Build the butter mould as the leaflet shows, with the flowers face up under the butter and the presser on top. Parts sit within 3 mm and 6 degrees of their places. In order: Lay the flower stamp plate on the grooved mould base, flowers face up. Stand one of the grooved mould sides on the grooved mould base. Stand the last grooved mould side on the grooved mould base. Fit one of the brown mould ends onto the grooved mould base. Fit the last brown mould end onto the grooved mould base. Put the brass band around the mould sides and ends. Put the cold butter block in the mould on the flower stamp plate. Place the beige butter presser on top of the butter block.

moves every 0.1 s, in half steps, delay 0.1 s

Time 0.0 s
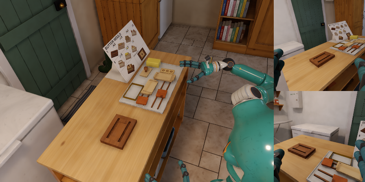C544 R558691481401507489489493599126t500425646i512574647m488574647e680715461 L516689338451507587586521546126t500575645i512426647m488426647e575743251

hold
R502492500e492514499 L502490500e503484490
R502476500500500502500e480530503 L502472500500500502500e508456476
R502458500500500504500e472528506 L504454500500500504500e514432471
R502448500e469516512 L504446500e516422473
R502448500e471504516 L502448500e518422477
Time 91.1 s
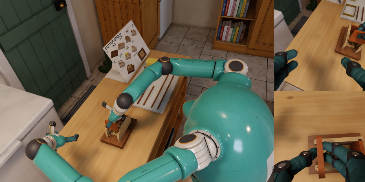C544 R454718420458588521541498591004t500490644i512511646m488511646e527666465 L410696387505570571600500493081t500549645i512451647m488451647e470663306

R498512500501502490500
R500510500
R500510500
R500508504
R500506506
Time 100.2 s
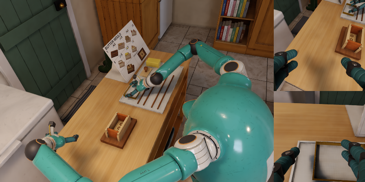C544 R478740503430564533537493593095t500444650i512556650m488557650e578677520 L410697387505570571600500493081t500549645i512451647m488451647e470662306

hold
hold
hold
R502502502
hold
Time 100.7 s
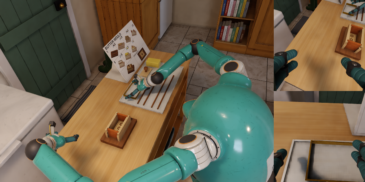C544 R478740504430564532536493593122t500430646i512569647m488568647e580678521 L410696387505570571600500493081t500549645i512451647m488451647e470663306

R503500510493502485500t500492498i500509498m500509498
R505496520483506463500t500483492i500517492m500517492
R504490526475508452500i500516492m500516492
R504492526474508448500t500490494
R506494526474506448500
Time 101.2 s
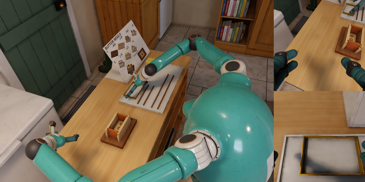C544 R479740508451584525539496592126t500415639i512584640m488584640e576669520 L410696387505570571600500493081t500549645i512451647m488451647e470663306

R506494524472506448500
R504496522473508450500
R503496520477506454500
R503496516480504465500
R503498508489502481500
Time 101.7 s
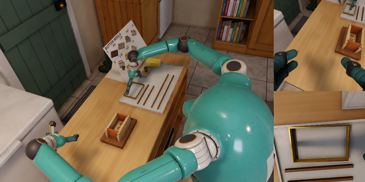C544 R482739515497600502543500590126t500412637i512587639m488586639e557667509 L410697387505570571600500493081t500549645i512451647m488451647e470663306

R502500504
hold
hold
R498522498
R496542496502502498500
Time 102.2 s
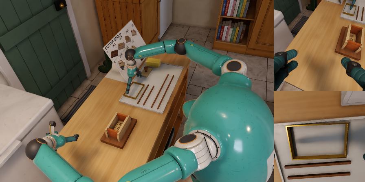C544 R482739515499600501543500590126t500412637i512587639m488586639e556667508 L410696387505570571600500493081t500549645i512451647m488451647e470663306

R496546496
R498538500
R500528500
R502522500
R500514500
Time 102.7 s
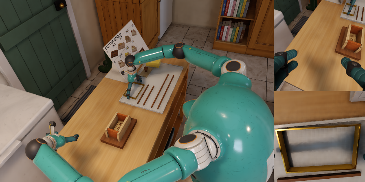C544 R482749514501600501544498590126t500412637i512587639m488586639e554673506 L410696387505570571600500493081t500549645i512451647m488451647e470663306

hold
hold
R500500500t500503503i500497503m500496503
Rt500511507i500489507m500489507
Rt500503501i500498501m500497501
Rt500513506i500490505m500489505
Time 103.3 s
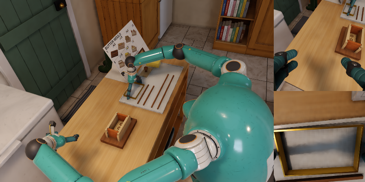C544 R482751514500600502544498590126t500415640i512583641m488583642e554674506 L410696387505570571600500493081t500549645i512451647m488451647e470663306

Rt500502502i500495503m500499500
Rt500496498i500497502m500502499
Rt500506502i500494502m500494502
Rt500520507i500485505m500484506
Rt500531509i500476507m500476508
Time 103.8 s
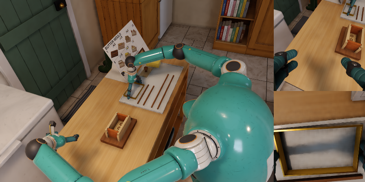C544 R482751515500600502544498590126t500420642i512578644m488578643e554674506 L410696387505570571600500493081t500549645i512451647m488451647e470663306

Rt500529508i500476507m500477507
Rt500531508i500473507m500474507
Rt500530508m500475508
Rt500528507i500475507m500476507
R498498498t500524507i500478507m500480507
R497474488t500521506i500481506m500482506
R492444471t500515505i500486505m500487505
R486434447500498500500t500511504i500490504m500491503
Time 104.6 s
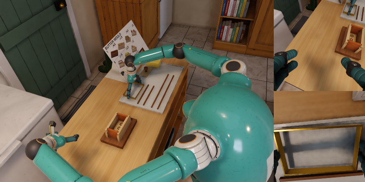C544 R481747512500600501544499590126t500421643i512577644m488577644e554673506 L410697388505570571600500493081t500549645i512451647m488451647e470663306

R481444425t500508503i500492503m500494502
R478454408500498500500t500505503i500494503m500496502
R477458402t500504502i500495502m500497501
R477464398500498500500t500509503i500492503m500494502
R475468396t500513505i500489504m500491503
